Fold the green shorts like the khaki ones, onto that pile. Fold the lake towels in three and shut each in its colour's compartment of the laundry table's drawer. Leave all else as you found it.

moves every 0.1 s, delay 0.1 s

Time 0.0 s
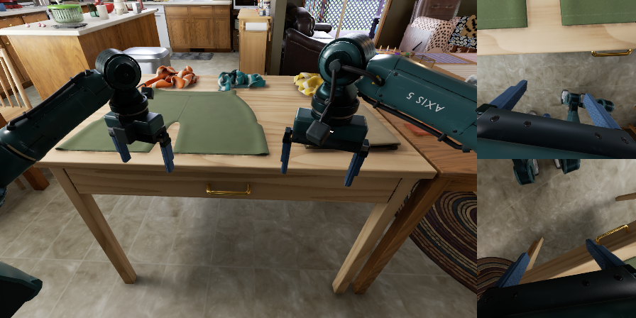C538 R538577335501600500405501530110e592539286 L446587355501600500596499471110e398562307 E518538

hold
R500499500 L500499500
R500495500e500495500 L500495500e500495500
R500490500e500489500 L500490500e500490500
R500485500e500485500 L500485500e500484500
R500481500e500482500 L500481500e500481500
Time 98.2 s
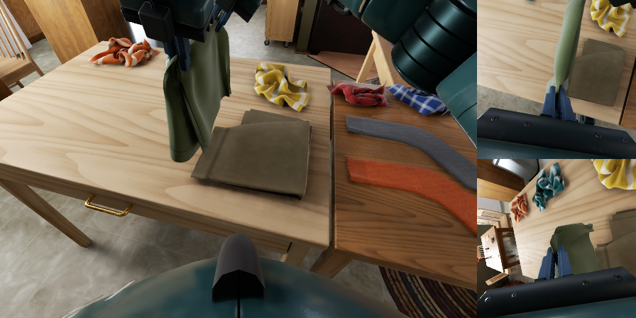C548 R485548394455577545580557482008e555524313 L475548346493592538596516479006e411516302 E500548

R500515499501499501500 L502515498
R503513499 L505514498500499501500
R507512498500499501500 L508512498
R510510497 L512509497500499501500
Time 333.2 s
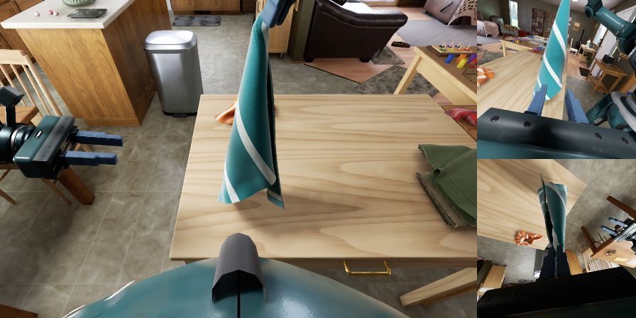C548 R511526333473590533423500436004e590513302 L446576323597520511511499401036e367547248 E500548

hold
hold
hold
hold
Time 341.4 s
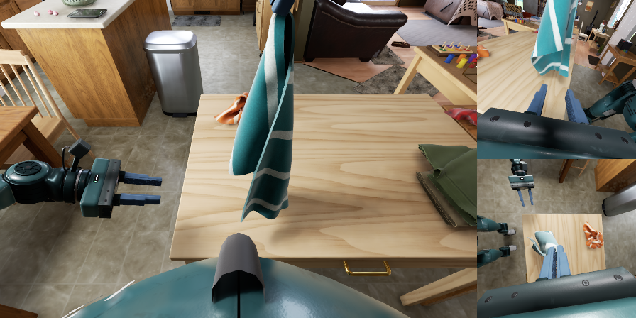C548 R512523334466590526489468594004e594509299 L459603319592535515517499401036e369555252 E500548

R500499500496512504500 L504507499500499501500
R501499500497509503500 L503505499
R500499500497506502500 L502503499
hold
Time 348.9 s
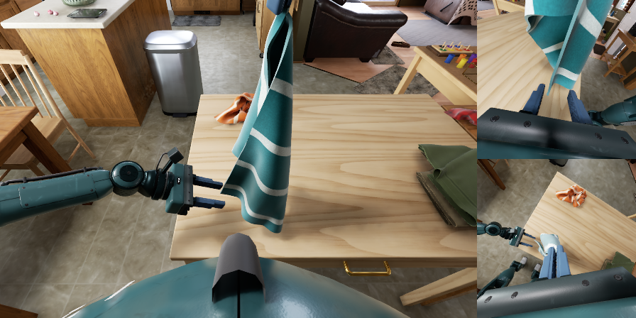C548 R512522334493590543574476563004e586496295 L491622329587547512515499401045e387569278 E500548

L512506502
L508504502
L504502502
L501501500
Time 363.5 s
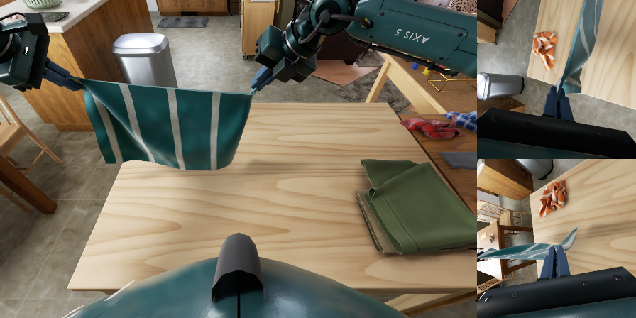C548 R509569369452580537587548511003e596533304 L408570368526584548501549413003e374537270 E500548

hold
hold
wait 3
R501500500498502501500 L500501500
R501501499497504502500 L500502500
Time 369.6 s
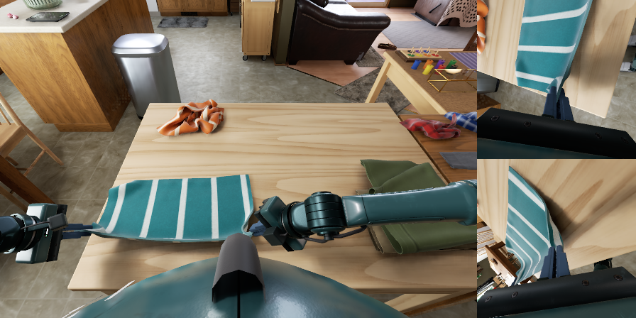C548 R510637310451584524570555454003e607566290 L408637309526587542502543410003e366540236 E500548

R500520479506488493500e493509502 L501521479499501500500
R500520480506488493500e493510501 L501520480
R500519481505489494500e493510501 L500519481499500500500
R501516484504490495500e494508501 L500517484
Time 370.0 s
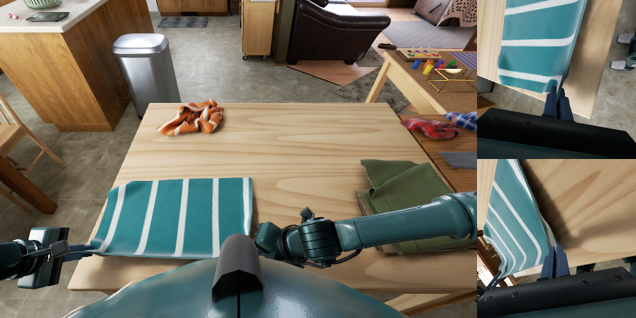C548 R510645302454586523581551470003e605569290 L409645301526587541501542409003e366541236 E500548

R501512488503492496500e495506500 L500513488499500501500
R501508491503495497500e496504500 L501508492
Re497502501 L500504495499500500500
R500501499500499499500
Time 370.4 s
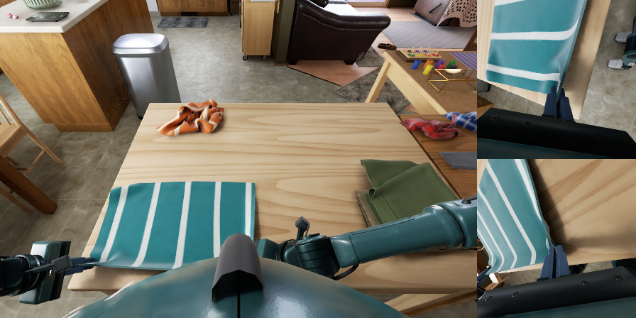C548 R510649298457587523586548481003e603572291 L409650297526588540501542409003e366543237 E500548

hold
hold
hold
hold
L500500500500500500533
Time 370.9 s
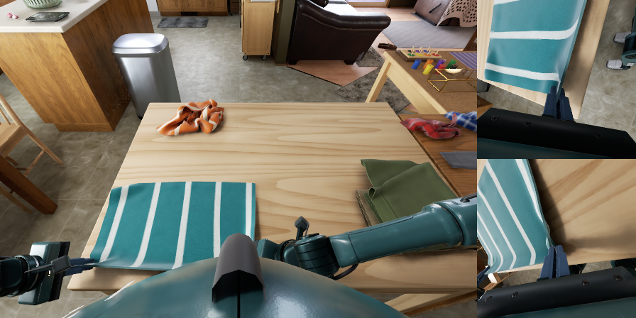C548 R510649298457587522586547481003e602571291 L409650297526588540501541409003e366542237 E500548

hold
hold
hold
hold
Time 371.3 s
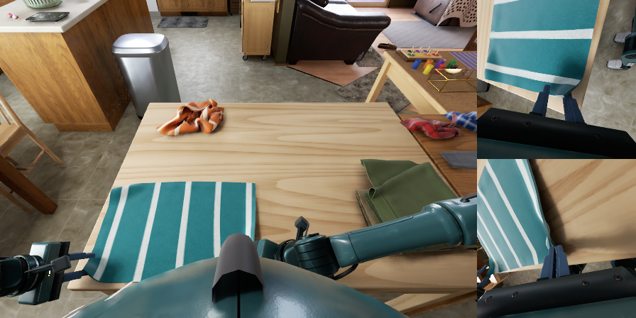C548 R510649298457587522586547481003e602571291 L409650297526588540501541409031e366542237 E500548

hold
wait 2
L499494499500502501500
L497487497500505503500
L496479497501508504500
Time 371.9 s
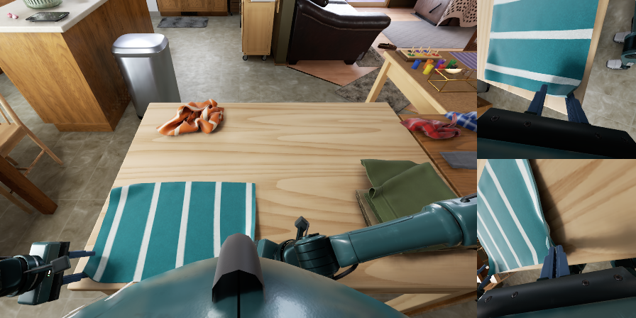C548 R510649298457587522586547481003e602571291 L408649296526588540500541409036e366542236 E500548

L498475498501510505500
L504474503500512506500
L511475511500514507500
L518477520501515508500
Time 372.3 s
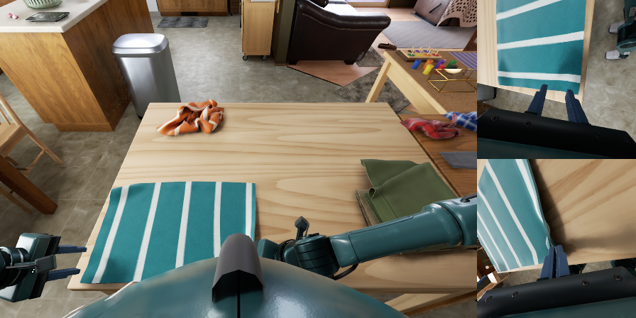C548 R510649298457587522586547481003e602571291 L408639296525590537484541410036e366536231 E500548

L524479527501515508500
L529482531501515508500
L532485533501515507500
L533489532501514507500e505518542
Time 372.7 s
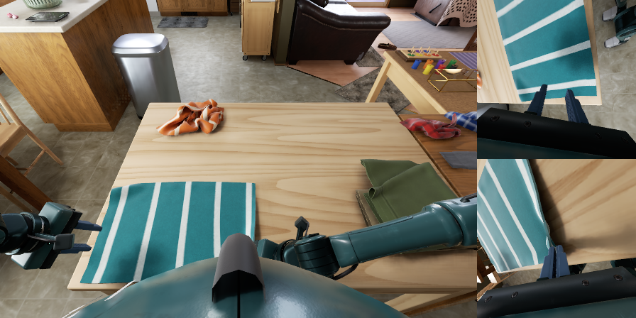C548 R510649298457587522586547481003e602571291 L418630307522592532460539417036e366541238 E500548

L533493530501514507500
L532496528501514507500
L532500525500513507500
L534500524501512507500
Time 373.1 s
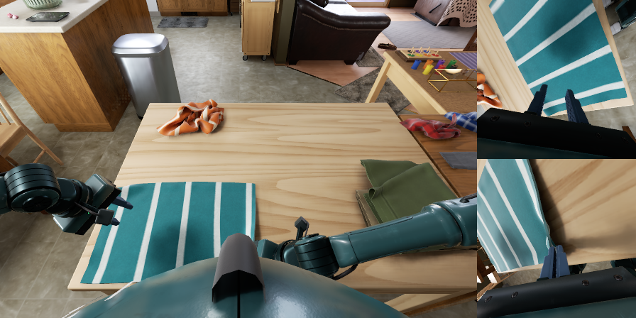C548 R510649298457587522586547481003e602571291 L431627320518594529439534428036e369548256 E500548

L536500523501512507500
L537501522501512506500
L538502522501512506500
L538502523501513506500e532506541
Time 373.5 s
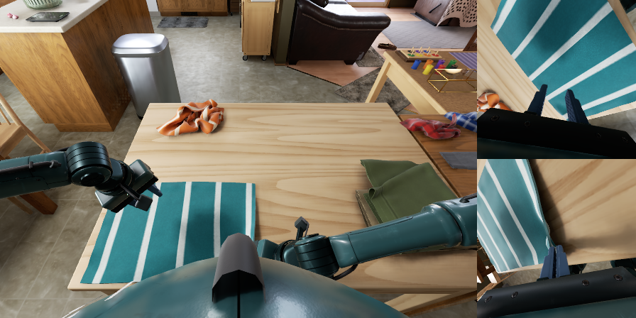C548 R510649298457587522586547481003e602571291 L447627330514595527424527441036e378555275 E500548

L539502523501513507500
L539502522501512507500
L539503520501512506500
L539503518501513506500
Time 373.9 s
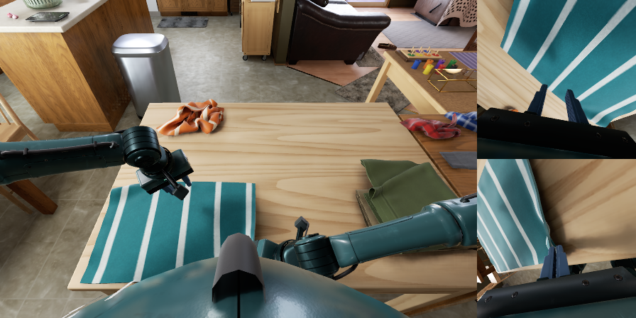C548 R510649298457587522586547481003e602571291 L463628340509596525412520457036e393557292 E500548

L538504516501512506500
L538506516501510505500
L537509516501509505500
L537513515501509505500
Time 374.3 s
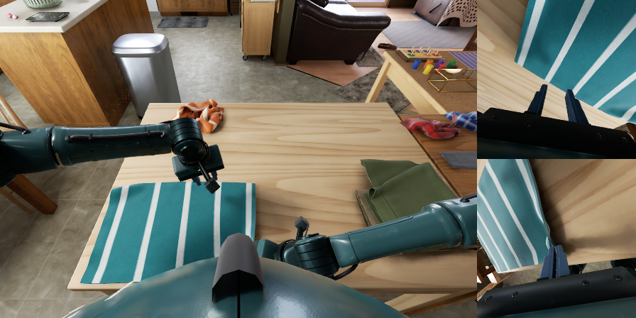C548 R510649298457587522586547481003e602571291 L480630347505597525404512473036e410559303 E500548

L537517513501509504500
L537520512501509504500
L536522512500509504500
L532522510500508504500
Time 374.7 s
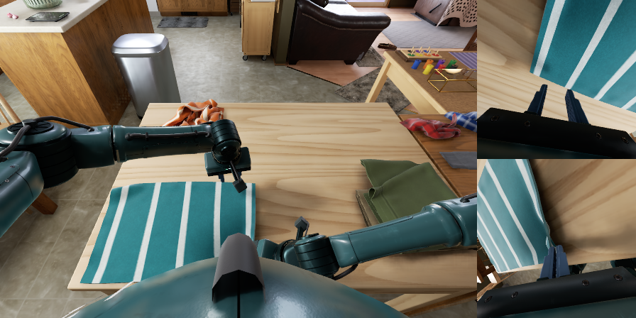C548 R510649298457587522586547481003e602571291 L496637354502597525401505486036e430563308 E500548

L528520508501507503500
L521516505501505502500
L514511504501503502500
L507506502501502501500
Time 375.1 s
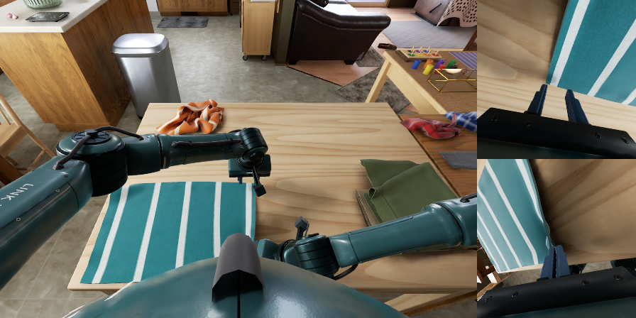C548 R510649298457587522586547481003e602571291 L508645357499597525400500497036e446567308 E500548

hold
hold
hold
hold
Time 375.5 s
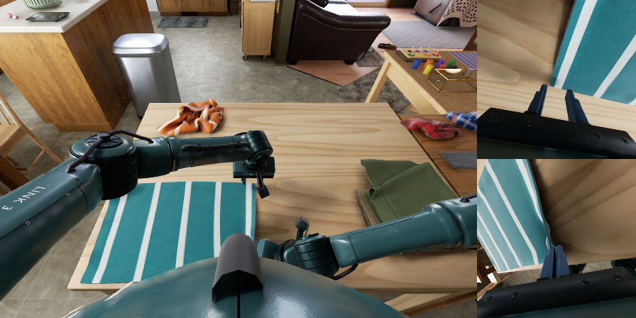C548 R510649298457587522586547481003e602571291 L510647358499597526400499498036e449568307 E500548

L500504501
L500509503
L501511503
L501510502
